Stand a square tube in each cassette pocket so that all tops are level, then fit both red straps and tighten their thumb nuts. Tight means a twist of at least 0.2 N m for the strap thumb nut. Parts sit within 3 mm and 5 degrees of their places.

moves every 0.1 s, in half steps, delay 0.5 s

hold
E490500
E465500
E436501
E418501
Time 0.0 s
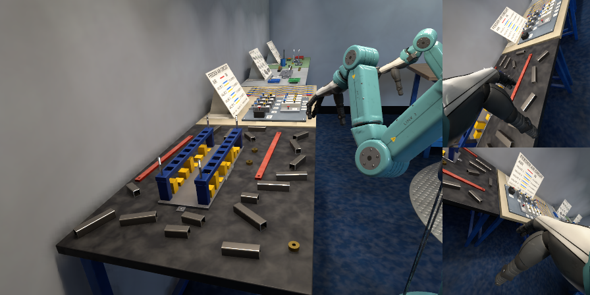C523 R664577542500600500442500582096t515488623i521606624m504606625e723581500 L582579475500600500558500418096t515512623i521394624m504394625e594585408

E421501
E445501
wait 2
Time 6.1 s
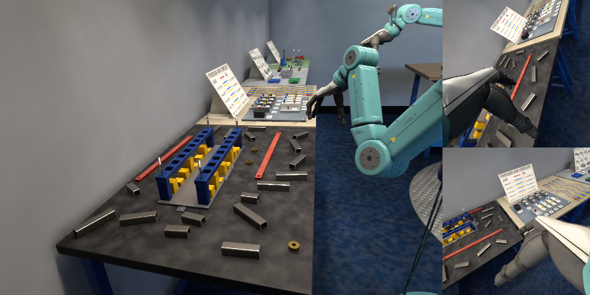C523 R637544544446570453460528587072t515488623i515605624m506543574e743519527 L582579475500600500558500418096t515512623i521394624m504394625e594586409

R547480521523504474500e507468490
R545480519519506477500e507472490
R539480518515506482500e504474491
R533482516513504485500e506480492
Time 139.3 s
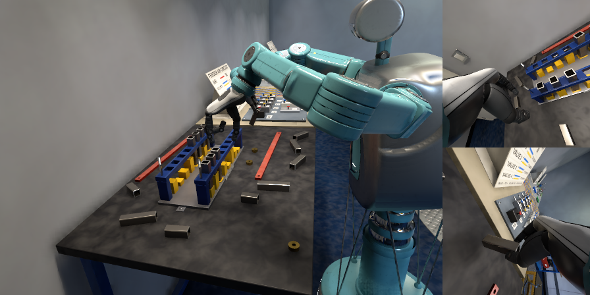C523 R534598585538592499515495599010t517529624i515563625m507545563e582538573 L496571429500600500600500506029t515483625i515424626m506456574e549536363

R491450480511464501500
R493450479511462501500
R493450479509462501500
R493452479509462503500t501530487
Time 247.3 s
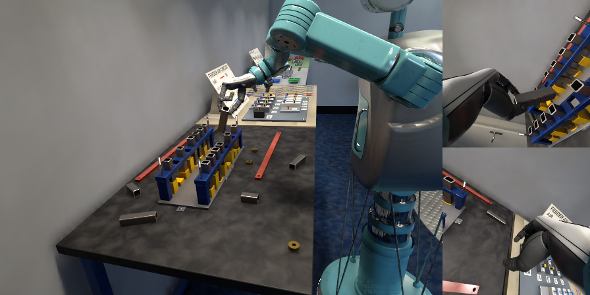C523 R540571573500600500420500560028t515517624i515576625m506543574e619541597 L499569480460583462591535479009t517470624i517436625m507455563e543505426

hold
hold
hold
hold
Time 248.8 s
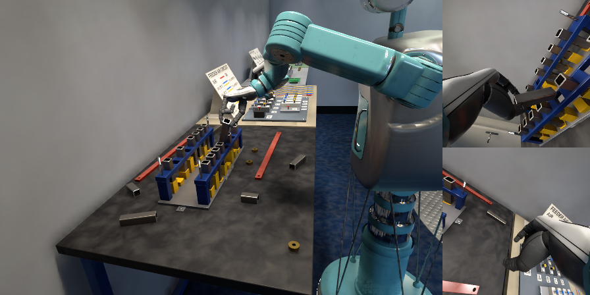C523 R539571573500600500420500560028t515517624i515576625m506543574e619541597 L499577480459583462591535478009t517470624i517436625m507455563e540512428

L507498489498500499500
L499496502488498493500
L493496519475500487500
L489498531467500481500
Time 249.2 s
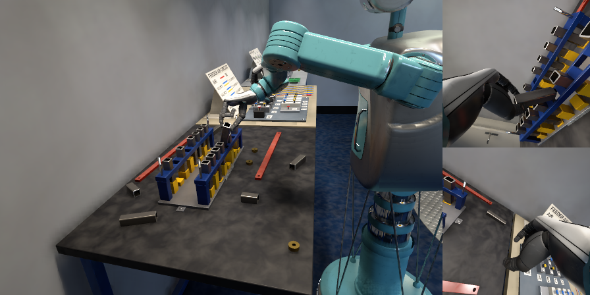C523 R539571573500600500420500560028t515517624i515576625m506543574e619541597 L499580480459583461591534477009t517470624i517436625m507455563e538516427

L485500532466500479500
L483502532467500481500
L484504530468502483500e511542555
L488506522477502486500e504546539
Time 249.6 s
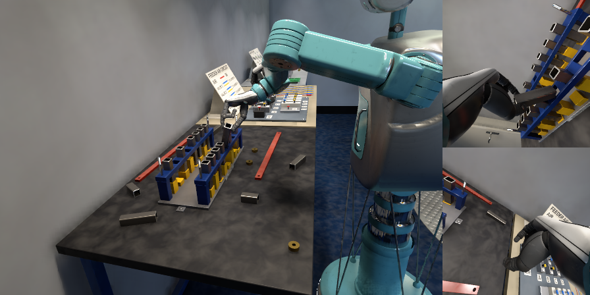C523 R539571572500600500420500560028t515517624i515576625m506543574e619541597 L500580479461582458592531476009t517470624i517436625m507455563e538516427

L491506513487500491500e503532522
L496504507e502518514
L501506504e497518503
L499504502
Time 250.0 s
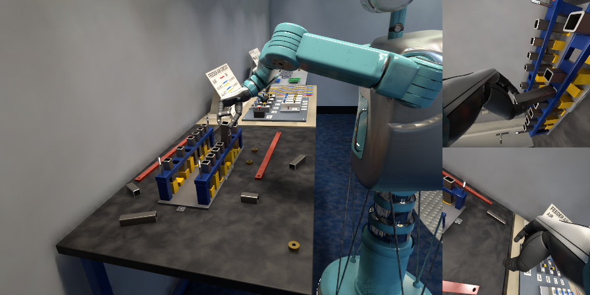C523 R539571573500600500420500560028t515517624i515576625m506543574e619541597 L497580484472575439595512471009t517470624i517436625m507455563e541518439

hold
hold
hold
hold
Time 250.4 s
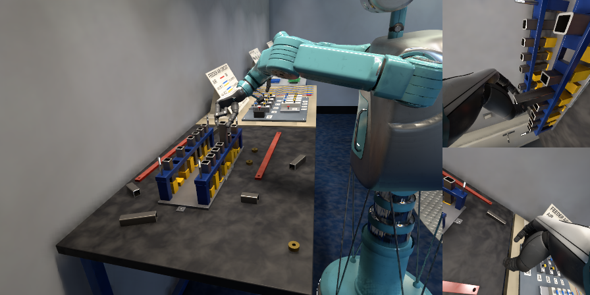C523 R539571573500600500420500560028t515517624i515576625m506543574e619541597 L495581487477569431595502470009t517470624i517436625m507455563e542525445

L499514502e497520503
L499532504498500501500e496538501
L499550502e494554502
R501500498 L501558502t500478492i502523491e496562499
R504494486495494504500 L500554500t500492498i500508498e497560497
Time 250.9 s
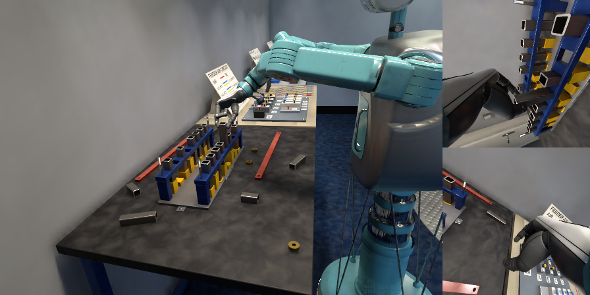C523 R539571573500600500420500560028t515517624i515576625m506543574e619541597 L495582488477569431595502470009t517470624i517436625m507455563e542527445

R508492472490488507500 L500542500t501500500i501500500e499548496
R512496459485482511500 L500524500t501501500i501499500
R513500448479478513500 Lt501501500i501498500
R515502445477476513500 Lt500502500i500498500
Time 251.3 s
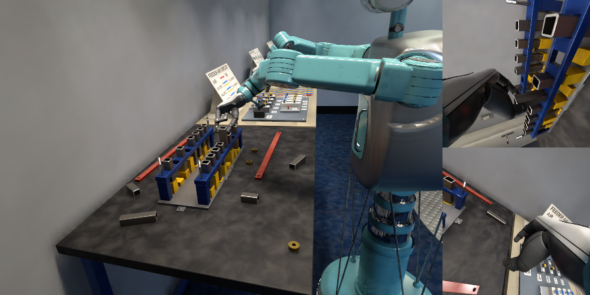C523 R539571573500600500420500560028t515517624i515576625m506543574e619541597 L495588488477568430595502470009t517470624i517436625m507455563e541534445

R516504443474476512500 Lt500507500i501494500m500500502
R514506443474476512500 L500502500t499511500i500490500m500501506
R515508445474476510500 Lt499509500i499492500m500502507
R515510445473476508500 Lt499505500m500501507
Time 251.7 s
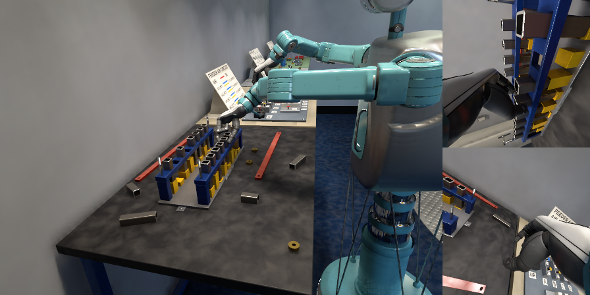C523 R541570567496600493416500554028t515517624i515576625m506543574e622541598 L495597488477568430595502470012t517472624i517434625m507455563e541543445

R514510443473476508500 L500494500i499499500m500500505
R512510444473476506500 L500474500501498498500t499500500i499500500m500499504e498498492
R512510444473476506500 L499450498503494497500e496490493
R511514446472476504500 L498436494508482498500e500478500
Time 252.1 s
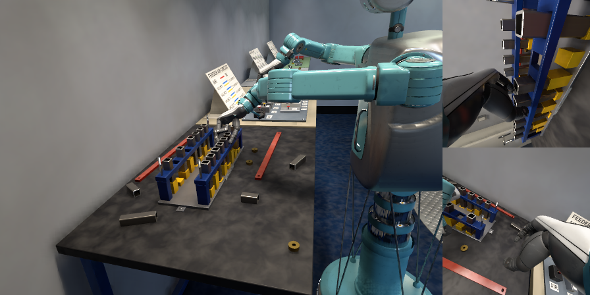C523 R544571555490596475408500538028t515517624i515576625m506543574e629543600 L495597488477568430595502470022t517478624i517428625m507456565e541543445

R511516448472476504500 L497430490511472496500
R509520455478480503500 L496436487515466495500
R506520467484484501500 L496444480515464495500
R503514482489492499500 L498450473516464497500
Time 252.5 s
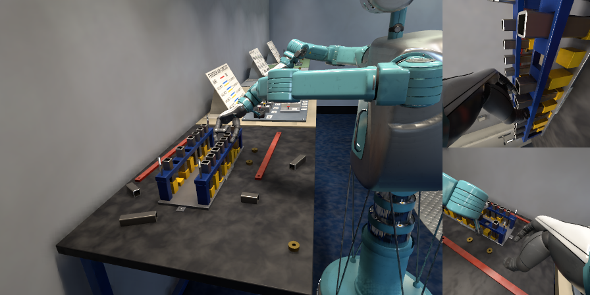C523 R546572544490590458403500524028t515517624i515576625m506543574e634545600 L495596488477568430595502470028t516483624i516424625m507457572e540543444

L499454469515464500500
L500460460515464500500e493470477
R500500500 L500466454516464499500e491456469
L501474449517464501500e490452459
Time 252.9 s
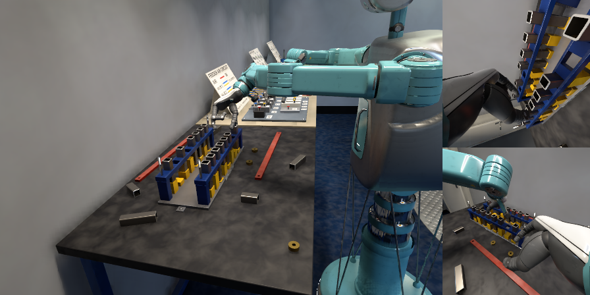C523 R549575531497579439400500505028t515517624i515576625m506543574e635548600 L495581487491574434599501487028t515483624i515424625m506456574e541538445

L503480447515464502500e492454454
L502486445515464502500e491464450
L503488447515466502500e491470450
L502494466509480501500
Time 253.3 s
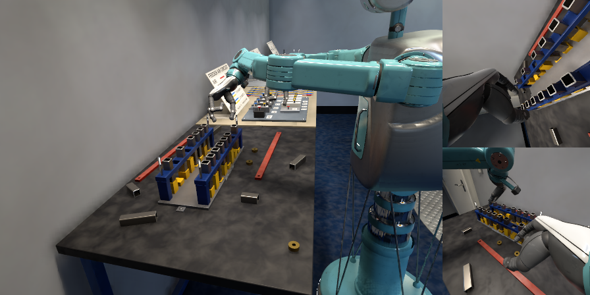C523 R550577529499576436400500502028t515517624i515576625m506543574e635550600 L496572480508581443599499513028t515483624i515424625m506456574e540532442

L500498487502492501500
hold
hold
hold
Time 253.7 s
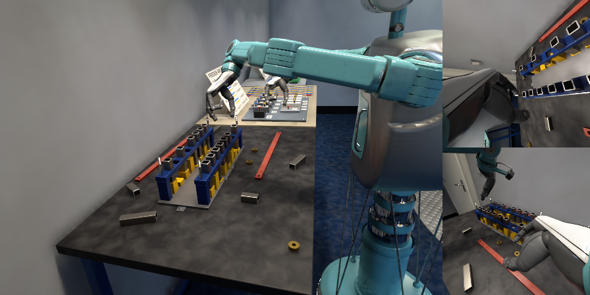C523 R550577528499576436400500502028t515517624i515576625m506543574e635550600 L496568470520588457593497538028t515483624i515424625m506456574e538523433

L501500477507486502500e496492474
R500500500500498500500 L504498453512472505500e492486448
R499500498 L504498438514466506500e497476436
L505500440515466508500e501468441
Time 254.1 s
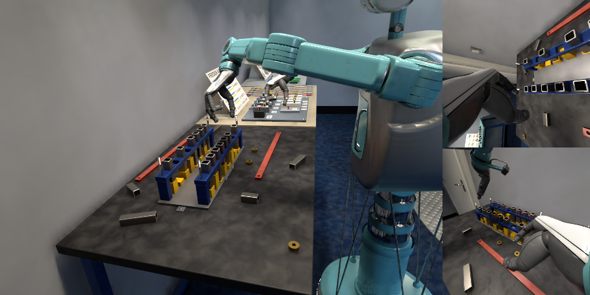C523 R550577529499577436400500502028t515517624i515576625m506543574e635550600 L497567466523590462588497547028t515483624i515424625m506456574e537521429

L505500442515464508500e506464444
L505500442515464508500e508466445
L505498442513464509500e513464448
L505498442514466510500e519460446
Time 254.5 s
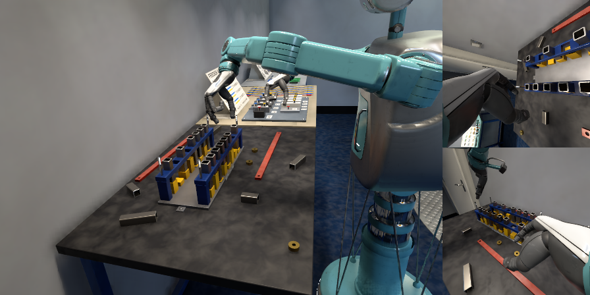C523 R550577529499576436400500502028t515517624i515576625m506543574e635550600 L497567463524591467585496552028t515483624i515424625m506456574e536520424

R502500499 L507500441512466511500e519468446
L507500441510464512500e516482443
L507500441510464514500
L505500442509464514500
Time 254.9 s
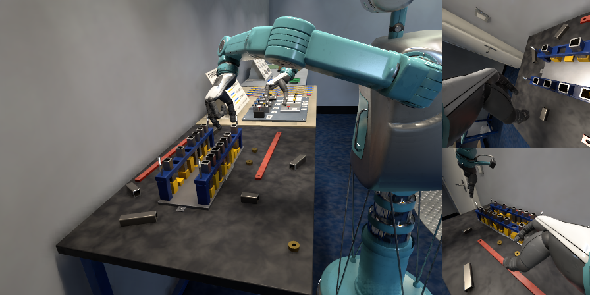C523 R550577528500576436400500501028t515517624i515576625m506543574e634550600 L498568451525595483570494571028t515483624i515424625m506456574e537513411

L508502443509466514500
L508500443507466515500
L508500443507466515500
L508500443505464515500
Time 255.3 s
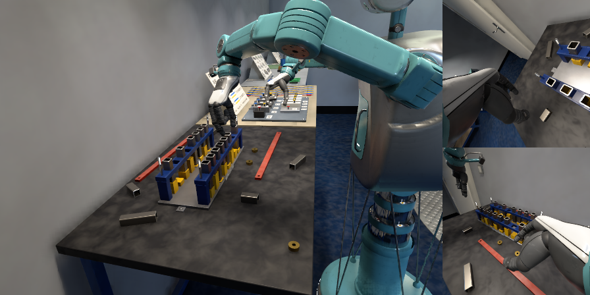C523 R550577528500577436400500501028t515517624i515576625m506543574e634550600 L500568438519598499548491587028t515483624i515424625m506456574e541507400

L508500443505464515500
L510502443503466516500
L510502443503466516500
L508502443501464516500
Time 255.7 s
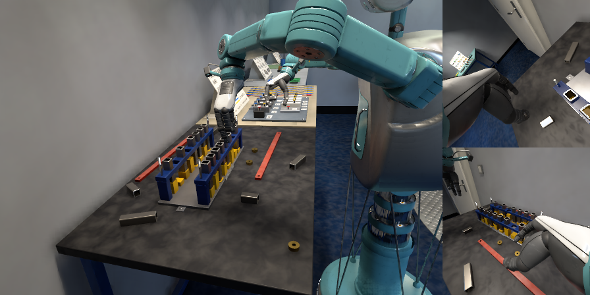C523 R550577528500576436400500501028t515517624i515576625m506543574e634550600 L501568427507599509525489596028t515483624i515424625m506456574e544507387

L508502445499464517500e522504464
L508502445499466517500e520514463
L508504445499466517500e518520463
L508506445496466516500e517516468
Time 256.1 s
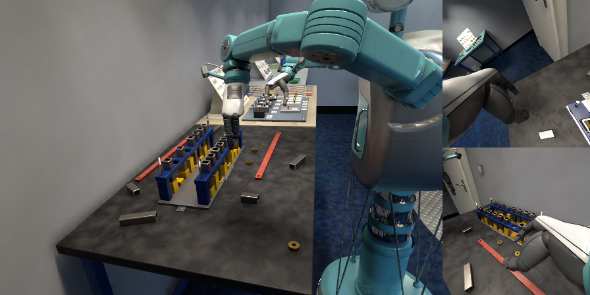C523 R550577528500576436400500501028t515517624i515576625m506543574e634550600 L502568415493599513502487599028t515483624i515424625m506456574e548508376

L509506447495466516500
L509510447495464516500
L507516448493464517500
L506520452492466515500
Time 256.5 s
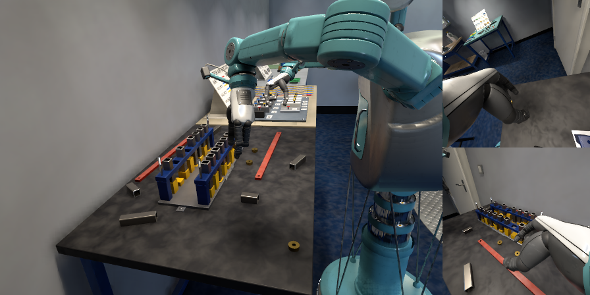C523 R550577528500576436400500501028t515517624i515576625m506543574e634550600 L503568403477597510478485596028t515483624i515424625m506456574e553510368

L505526463493472512500
L504528474494480508500
L502520487
L501508496499496502500
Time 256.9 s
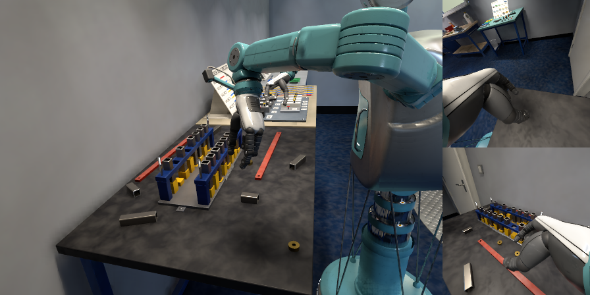C523 R550577528500577436400500501028t515517624i515576625m506543574e634550600 L504570391464593500457483589028t515483624i515424625m506456574e556514361

hold
L500500500500500500500
hold
hold
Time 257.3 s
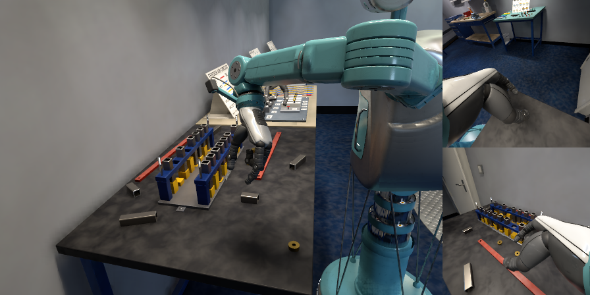C523 R550577528500577436400500501028t515517624i515576625m506543574e634550600 L505574383457589488441483579028t515483624i515424625m506456574e558518358

B500503497
B499510488
B497520476
B496530464
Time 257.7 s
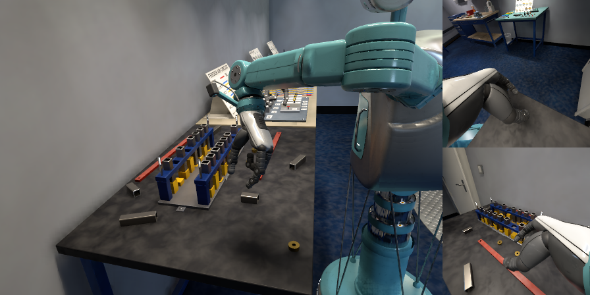C523 R550577528500577436400500501028t515517624i515576625m506543574e634550600 L505575382457589486440483578028t515483624i515424625m506456574e558518358

B496540453
B496548443
B495554435
B495559429
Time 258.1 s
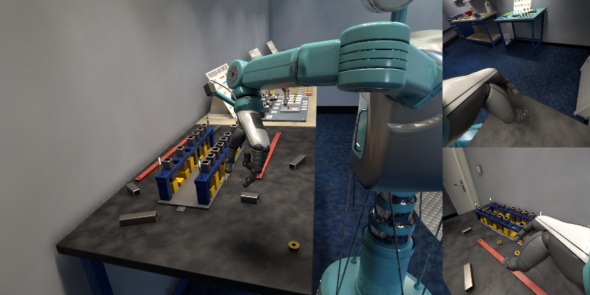C523 R551577528498576436400500503028t515517624i515576625m506543574e636550598 L503575383456589487442483580028t515483624i515424625m506456574e556518358

B495562425
B496563424
B496562425
B496560428
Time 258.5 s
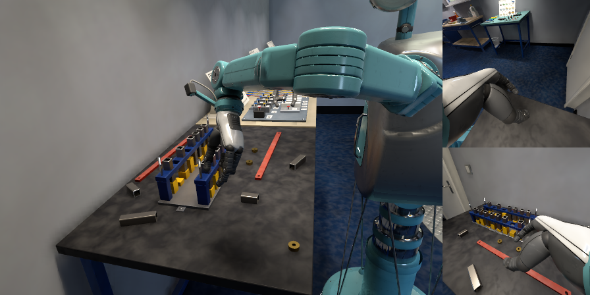C523 R558577523488576437402500518028t515517624i515576625m506543574e651550582 L488575387455589494455483587028t515483624i515424625m506456574e539518354

B495555434
B495549441
B496541450
B497533460
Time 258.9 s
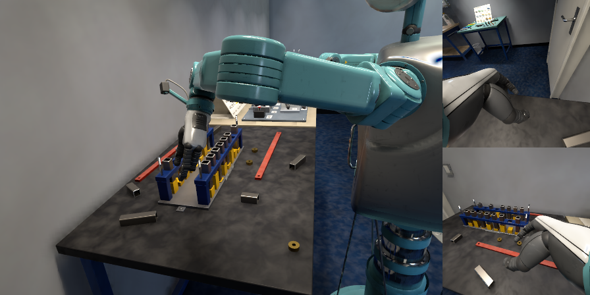C523 R566577514474577441408500540028t515517624i515576625m506543574e671550551 L468575397455589504476483595028t515483624i515424625m506456574e510518354

B498523472
B498513485
hold
hold
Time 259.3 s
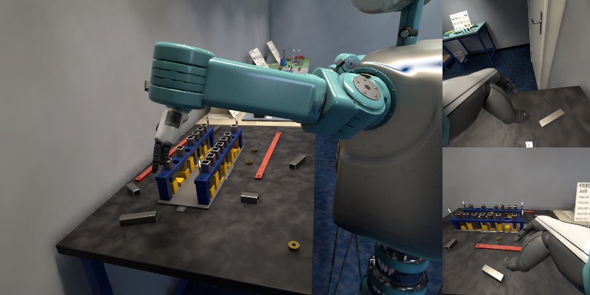C523 R572577505463577447418500557028t515517624i515576625m506543574e682550519 L452576409457589513495483598028t515483624i515424625m506456574e485518359

hold
hold
hold
hold
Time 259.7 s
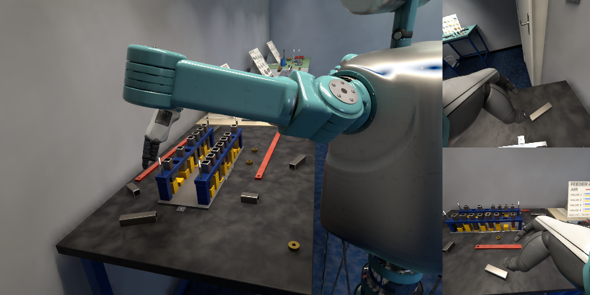C523 R573577501460577450422500563028t515517624i515576625m506543574e684550504 L447576414458589516502483598028t515483624i515424625m506456574e473518364

hold
R500524500
R500550500
R501580498
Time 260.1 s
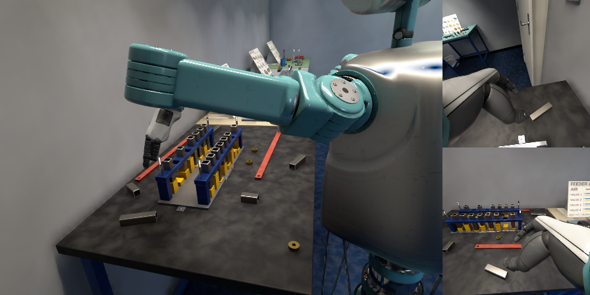C523 R573577501460577450422500563028t515517624i515576625m506543574e684550505 L448575414458589516502483598028t515483624i515424625m506456574e474518363

R499598497
R499608497
R500604500
R500590500
R500572500
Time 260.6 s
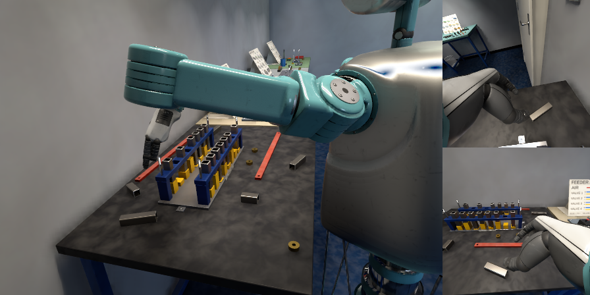C523 R573580501460577450422500563028t515517624i515576625m506543574e685551504 L447575414458589516502483598028t515483624i515424625m506456574e474518363

R500544500
R500520500
hold
hold
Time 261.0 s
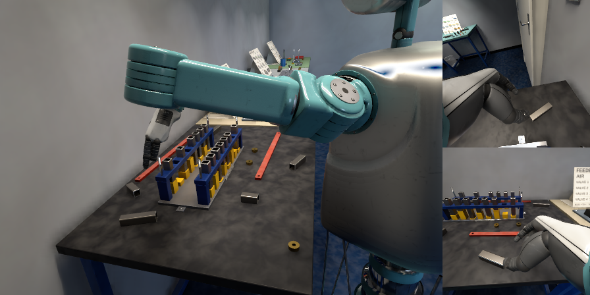C523 R573603501460576450422500563028t515517624i515576625m506543574e684558503 L447575414458589516502483598028t515483624i515424625m506456574e474518363

hold
R492506490502502501500t500501500i500498500
R484514477t501507500i501493499m500500499
R477526470500504500500t500501500i500498500m500500501
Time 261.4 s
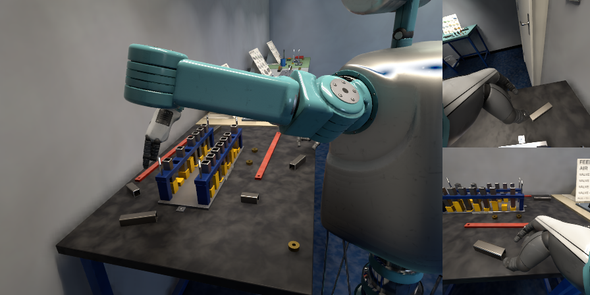C523 R573613501460576450422500563028t515517624i515576625m506543574e683563502 L447575414458589516502483598028t515483624i515424625m506456574e474518363

R475536469500504500500t500507499i500493499m500500499
R481538475t500500501i499500500m500500501
R488532482t500504500i500496500m500501500
R494518491t501512498i501489498m500500498
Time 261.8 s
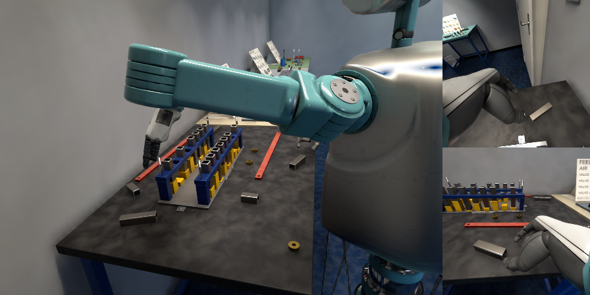C523 R572614499459577450423500563027t515518624i515575625m506543574e682563502 L448575414458589516502483598028t515483624i515424625m506456574e474518363

R497508498t500503500i500498500m500500501
Rt500496501i500504501m500500501
Rt500501500i500499500
Rt501515496i502485496m500500498
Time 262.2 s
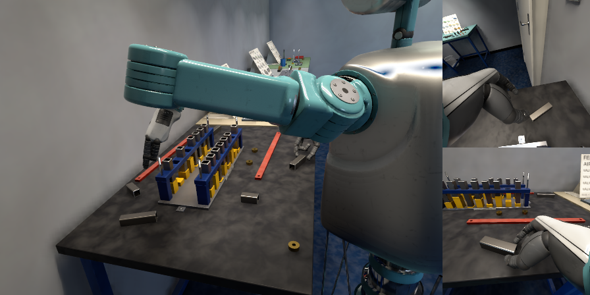C523 R568621494458577451424500565020t515522624i515571625m506543574e679571501 L447575414458589516502483598028t515483624i515424625m506456574e474518363

Rt503528491i504473491m500500497
Rt500501500i500501500m500500501
Rt501512497i501490497m500500499
Rt502523492i502478492m500500497
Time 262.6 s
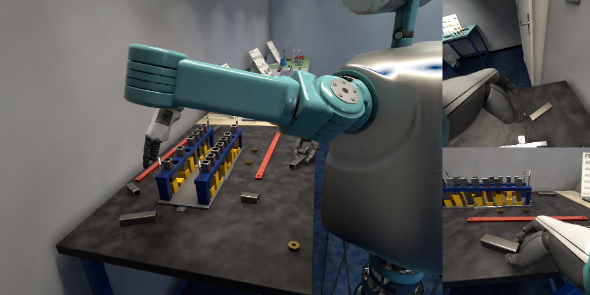C523 R567623493458577451424500565017t515525624i516569625m506543574e678573501 L447575414458589516502483598028t515483624i515424625m506456574e474518363

Rt503528489i503472488m500500497
Rm500500497
Rt503528489i501472488m500500497
Rt505528489m500500497
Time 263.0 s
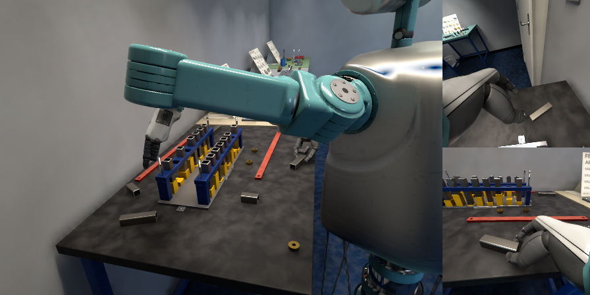C523 R567623493458577451424500565010t516529623i517564625m506543572e678573501 L447575414458589516502483598028t515483624i515424625m506456574e474518363

Rt507527489m500500497
hold
Rt509528489m500500497
hold
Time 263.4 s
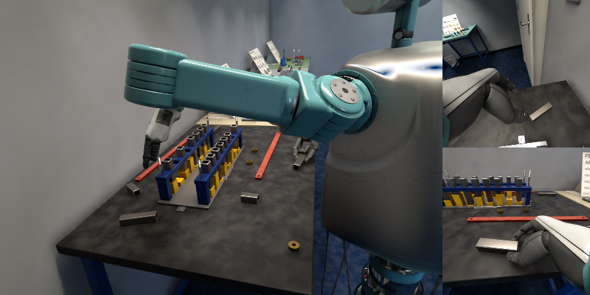C523 R567623493458577451424500565008t514531623i523564625m506544569e678573501 L447575414458589516502483598028t515483624i515424625m506456574e474518363

hold
R499488497506500495500m500501499 L501522498
R498476496512500489500 L501548498
R493468495520500482500e481492514 L501576498
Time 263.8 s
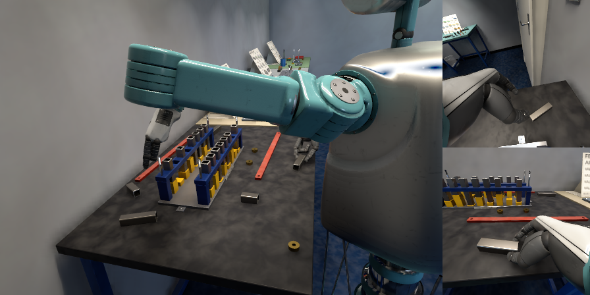C523 R567623493458577451424500565008t513531623i519564625m506544566e678572501 L447575414458589516502483598028t515483624i515424625m506456574e474518363

R493468493525500478500e469494517 L501594498
R493468493529500476500e459498521 L502602497e488546514
R491470492530500474500 L502600497e488552511
R491472489530500474500 L501586496e492550512
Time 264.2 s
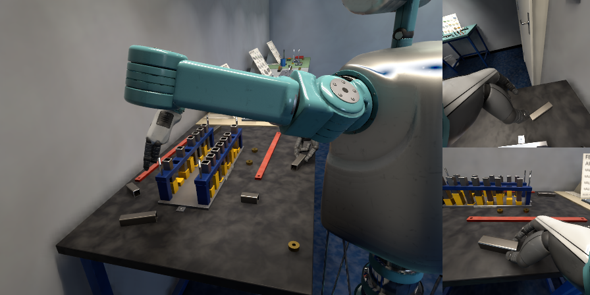C523 R567622493460579454424500565009t516531623i519564625m506544563e677572501 L448578414457589516502483598028t515483624i515424625m506456574e473519363

R491474489530500474500 L501568498e495536511
R491474489530500474500 L501540498e497524508
R491476489530500474500t506528488 L500516500e499514502
R489480488530500474500 L500504500
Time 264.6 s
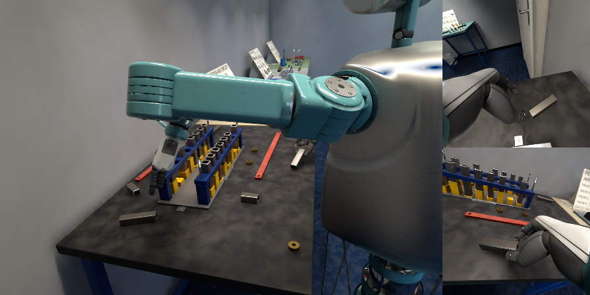C523 R567616492474591469424500565009t516531623i519564625m506545563e672572504 L448598414457589516502483599028t515483624i515424625m506456574e471525366

R487482487530500474500
R489484485528500473500e404472509
R489486485528500473500e403452511
R487488487530500474500e402440505
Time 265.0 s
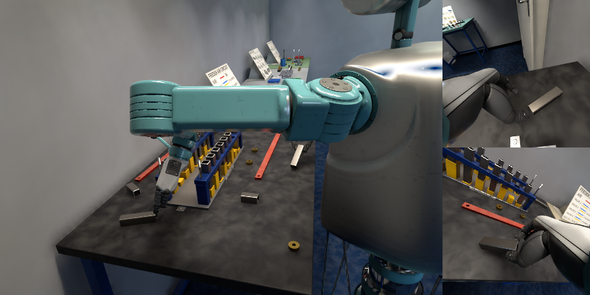C523 R565611491491599490424500565009t517531623i519564625m506545563e658572508 L448610414457589516502483599028t515483624i515424625m506456574e470533369

R486484488529500476500e405434498 L500500500500498500500
R477460499523496484500e424414501
R463436511517492497500e449394504
R443430524511488505500e467386502
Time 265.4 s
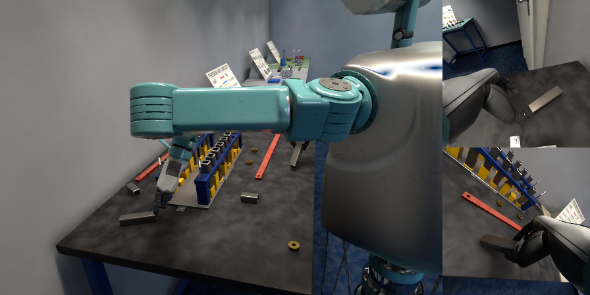C523 R564607489510599511424500565009t519531623i519564625m506545563e639570510 L448610414457589516502483598028t515483624i515424625m506456574e470534368

R424438533510484510500e478394497
R414450541511482512500e481428489
R409460544511482512500
R406466545511482512500
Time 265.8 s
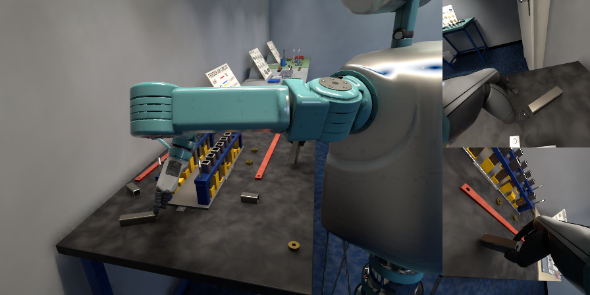C523 R560601488522593530423498564009t519531623i519564625m506545563e620555511 L448610414457589516501483599028t515483624i515424625m506456574e470534369

R406470545510482514500
R405470547510482514500
R406472545510482514500
R413476542510484514500
